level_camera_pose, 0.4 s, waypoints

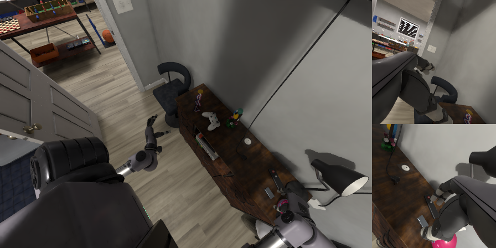R 444 690 -72, 1 100 0, 59 0 80, 59, tips 15 10 124, 24 84 125, 5 84 125, -11 40 66, -27 38 60. L -137 643 303, 53 40 74, 68 33 -66, 96, tips 15 12 123, 26 -105 124, 5 -106 125, -16 -106 122, -40 -102 103. Base. Head 51 65. Camera 1815, 0 90 43, 100 0 0
R611673232501600500559500580059t500500500i500500500m500500500r500500500l500500500 L466661326553540574568533434096t500500500i500500500m500500500r500500500l500500500 B500500500 E500500

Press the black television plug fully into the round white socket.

Rr500500499l500500499 L466661326553540574568532434096 B487589515
